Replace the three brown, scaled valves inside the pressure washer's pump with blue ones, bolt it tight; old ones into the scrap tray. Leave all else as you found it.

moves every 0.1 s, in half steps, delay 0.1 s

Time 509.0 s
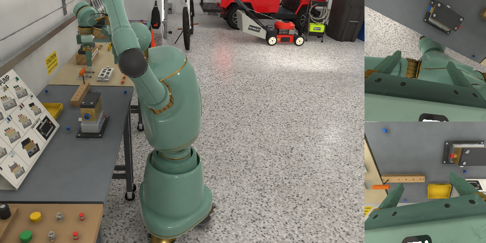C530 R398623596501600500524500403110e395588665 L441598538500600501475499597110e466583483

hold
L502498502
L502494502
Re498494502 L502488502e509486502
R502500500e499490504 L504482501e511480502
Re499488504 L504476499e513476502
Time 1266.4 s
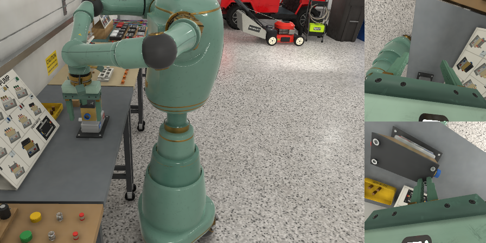C530 R405647535501600501560500420009e406560600 L426630472499600500400499495077e489560439

R500498500500602500500e497512505
R500498500500602500500e497510505
R500498500500602502500
R500498500500604502500
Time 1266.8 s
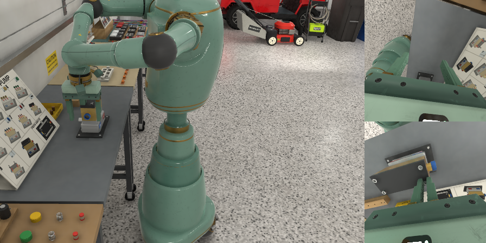C530 R405647535501600500488500401009e406562601 L427630472499600500400499495077e489560439

R500498500500602500500
R502498500498602500500
R502498500500604500500
R500498500500602500500
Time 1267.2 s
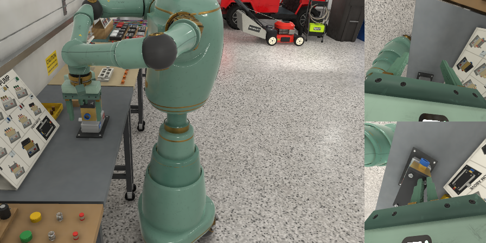C530 R405647534501600499421500438009e406564601 L426630472499600500400499495077e489560439

R500498502500602500500
R502500502500602502500
R502500502500604500500
R502500502500602500500
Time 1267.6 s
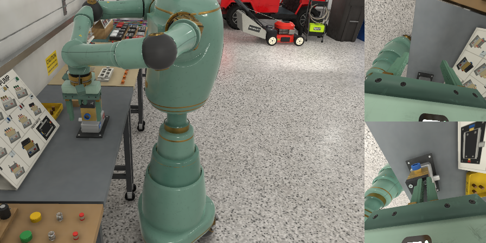C530 R405647534500600499401500512009e405566602 L426630472499600500400499495077e489560439

R502500502500602500500
R502500502500604500500
R502500502500604500500e499520506
R502498502500602500500e499522506
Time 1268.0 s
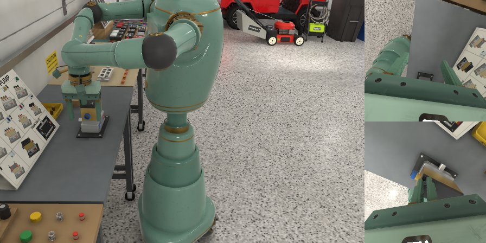C530 R405647534499600499438500579009e405569603 L426630472499600500400499495077e489560439

R502498502500602500500
R502498502500602500500
R502498502500602500500
R502498502500602498500
